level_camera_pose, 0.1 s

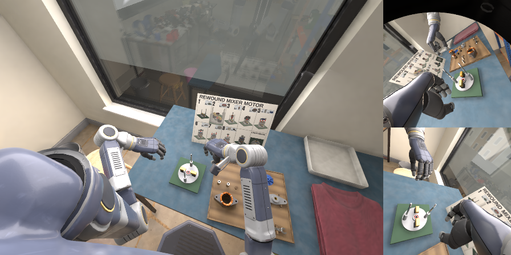R 79 573 299, -9 100 4, -54 -8 84, 15, tips 15 26 124, 15 68 125, 6 44 74, -10 40 66, -21 39 60. L -159 611 319, 20 98 3, -97 21 -13, 19, tips 15 -30 125, 21 -64 125, 4 -65 126, -12 -65 122, -28 -67 109. Base. Camera 765, 0 77 63, 100 0 0
R520643325491600504446492584015t500500500i500500500m500500500r500500500l500500500 L460653330520598503403521487019t500500500i500500500m500500500r500500500l500500500 B500500500

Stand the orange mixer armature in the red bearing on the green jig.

R533641324493600502434494575015 Lm500500501
